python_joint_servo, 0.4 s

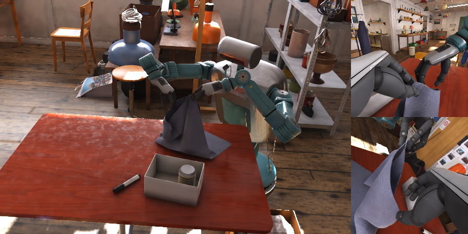R joints 123 10 -52 46 103 -91 -43, 684 -33 948, 1 17 -99, 7 98 17, 36, tips 15 21 124, 21 72 125, 4 72 125. L joints 118 40 -53 119 63 -75 92, 608 53 1012, 25 -69 -69, -96 -8 -26, 0, tips 14 -36 126, 20 -51 126, 5 -51 125. Torso joints 33. Camera 1559 921 1684, -59 -61 -52, -74 67 5
right.servo_j([2.150, 0.181, -0.907, 0.809, 1.789, -1.587, -0.752])
right.gripper.move(0.036)
right.move_thumb(0.015, 0.021, 0.124)
right.move_index(0.021, 0.072, 0.125)
right.move_middle(0.004, 0.072, 0.125)
left.servo_j([2.057, 0.697, -0.921, 2.077, 1.093, -1.310, 1.612])
left.gripper.move(0.000)
left.move_thumb(0.014, -0.036, 0.126)
left.move_index(0.020, -0.051, 0.126)
left.move_middle(0.005, -0.051, 0.125)
torso.move(0.033)

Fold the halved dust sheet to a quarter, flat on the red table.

right.servo_j([2.133, 0.206, -0.943, 0.849, 1.816, -1.555, -0.747])
right.gripper.move(0.035)
right.move_thumb(0.015, 0.021, 0.125)
right.move_index(0.021, 0.073, 0.125)
right.move_middle(0.004, 0.071, 0.125)
left.servo_j([2.055, 0.696, -0.923, 2.077, 1.091, -1.309, 1.612])
left.move_thumb(0.017, -0.058, 0.119)
left.move_index(0.020, -0.040, 0.122)
left.move_middle(0.005, -0.046, 0.123)
